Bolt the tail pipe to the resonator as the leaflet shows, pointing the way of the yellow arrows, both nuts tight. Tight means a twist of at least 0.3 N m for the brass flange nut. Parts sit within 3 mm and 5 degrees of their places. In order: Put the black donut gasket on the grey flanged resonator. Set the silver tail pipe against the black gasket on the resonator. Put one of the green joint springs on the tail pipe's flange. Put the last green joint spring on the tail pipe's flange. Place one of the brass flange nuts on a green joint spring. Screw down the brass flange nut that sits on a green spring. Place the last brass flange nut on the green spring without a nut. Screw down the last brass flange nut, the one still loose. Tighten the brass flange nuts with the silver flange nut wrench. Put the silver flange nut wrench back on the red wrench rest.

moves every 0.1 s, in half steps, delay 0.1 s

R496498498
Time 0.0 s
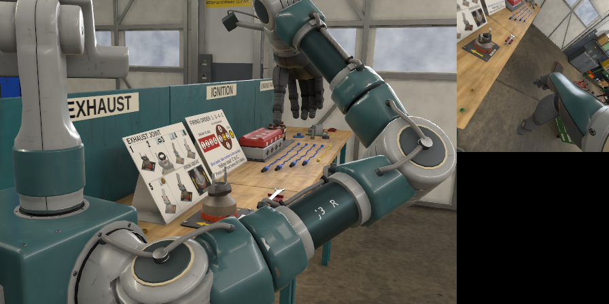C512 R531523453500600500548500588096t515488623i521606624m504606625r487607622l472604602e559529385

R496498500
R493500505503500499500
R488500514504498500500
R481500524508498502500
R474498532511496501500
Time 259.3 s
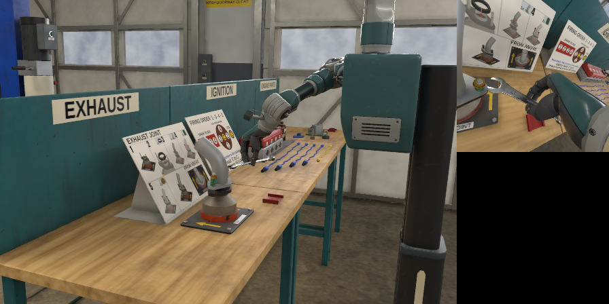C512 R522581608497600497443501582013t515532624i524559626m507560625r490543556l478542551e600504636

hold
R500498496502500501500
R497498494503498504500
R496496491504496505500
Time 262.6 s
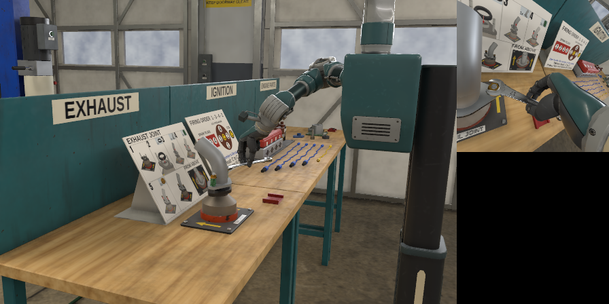C512 R518580602494600500450497587013t514533624i524560626m508561626r490543556l478542551e588504635

hold
hold
hold
R498498499500490500500t505518494m498487494
R495498504500482500500
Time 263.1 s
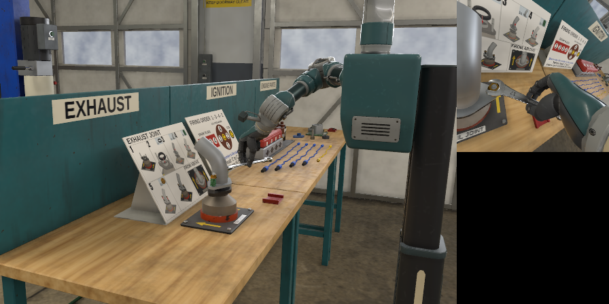C512 R518580601494600500451497587013t514533624i524560626m508561626r490543556l478542551e588504635

R495498504500484500500
hold
Rt504520493m499490495
hold
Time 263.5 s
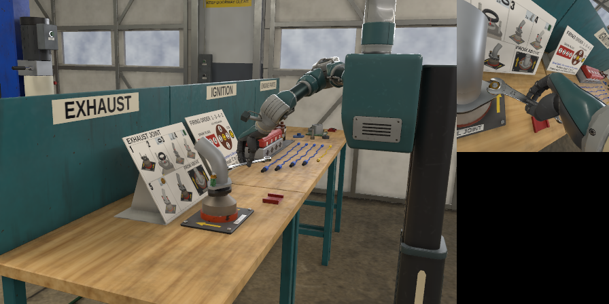C512 R518580602494600500443497582013t515532624i524559626m507560625r490543556l478542551e591504635

R501498498
hold
hold
R503498499t502520493i498490496
R504498502
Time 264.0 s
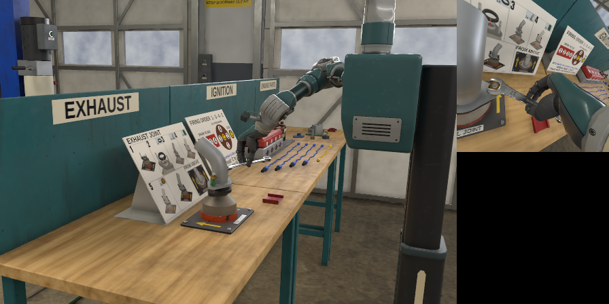C512 R518580602494600499443497582013t515532624i524559626m506560625r490543556l478542551e591504635

R506498505
R508498506
R508498506
R508498506
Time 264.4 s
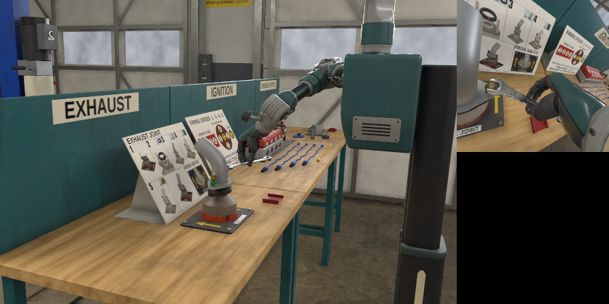C512 R518580604494600499443497582013t514532624i524559625m506560625r490543556l478542551e593504636

R507498504
R507498504
R508498506
R508498506
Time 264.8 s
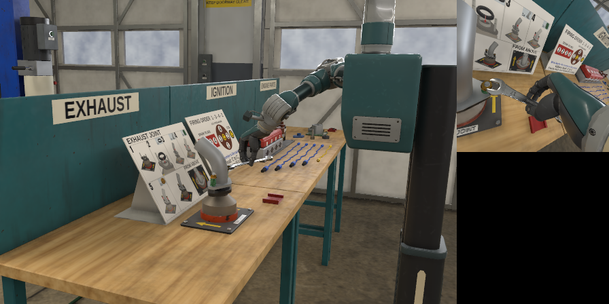C512 R520580606494600499443497582013t514532624i524559625m506560625r490543556l478542551e596504636

R507498504
hold
hold
hold
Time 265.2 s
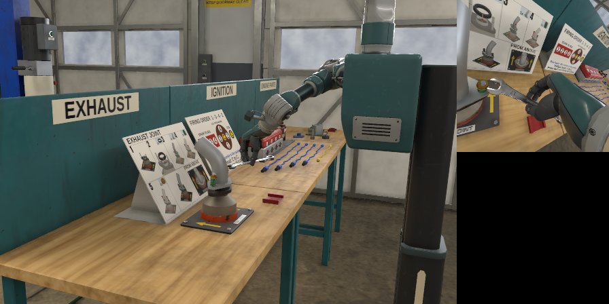C512 R521580607494600499443497582013t514532624i524559625m506560625r490543556l478542551e598505636

R511502508500510500500
R523506521500520500500
R527512521500538500500
R524518515500552500500
R518520509500560500500
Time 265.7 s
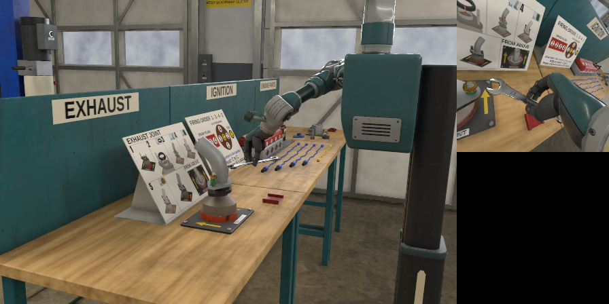C512 R523581610494600500451497587013t514532624i524559625m506560625r490543556l478542551e599506636

R516520508501562498500
R518518509501562498500e455508495
R519520510500562500500e461510493
R521520511500562500500e469510495
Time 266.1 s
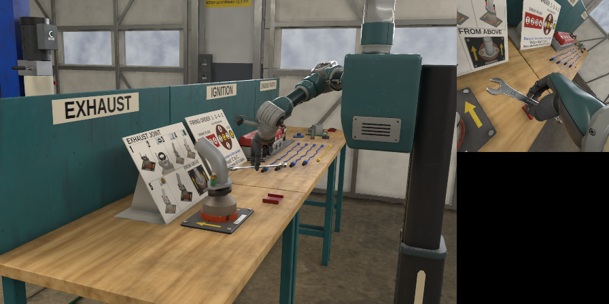C512 R527586613495600502496498600013t514532624i524559625m506559625r490543556l478542551e589508635

R519520510500562500500
R519518512498562499500
R519518512498560499500
R519520510500560500500
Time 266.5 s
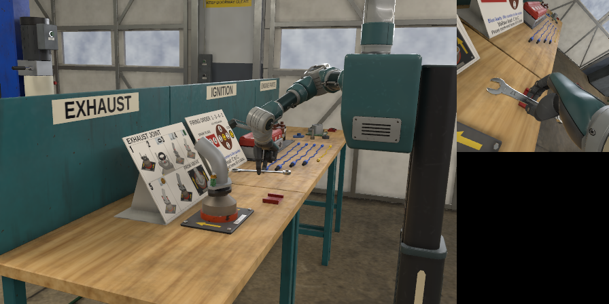C512 R531590616496600504539498592013t514532624i524559625m506559625r490543556l478542551e584510634

R518518509501560498500
R516520508500562500500
R517518511500562500500
R517520511500562500500
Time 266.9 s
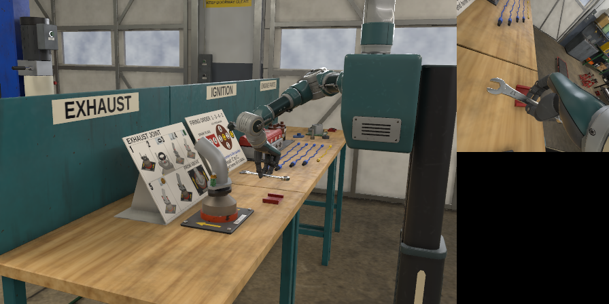C512 R535595618498600505574498567013t514532624i524559625m506559625r490543556l478542551e582514634

R520518513500560500500e506508501
R521520511500560500500
R521518511500560500500
R519518512499562502500
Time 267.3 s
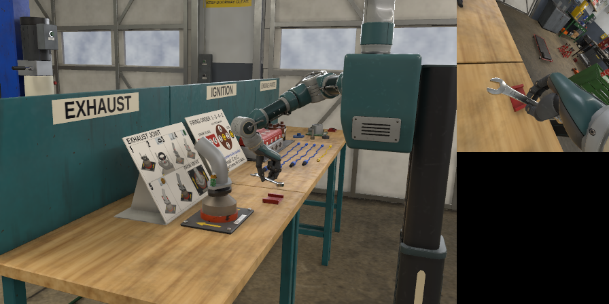C512 R538599621500600505595498530013t514532624i524559625m506559625r490543556l478542551e582517633

R518518514499562502500
R519522512500560500500
R519526512500560500500
R518534509500554500500
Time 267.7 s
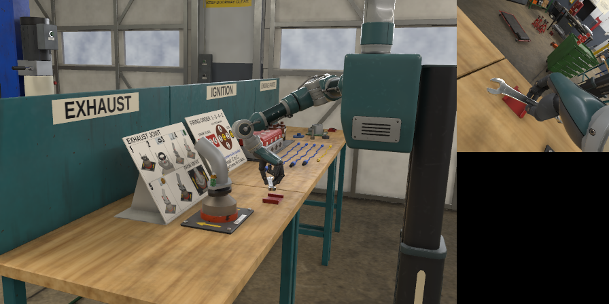C512 R542603624502600504599498487013t514532624i524559625m506559625r490543556l478542551e586519634

R514542507499544502500
R510544503500526500500
R504538500
R501522498
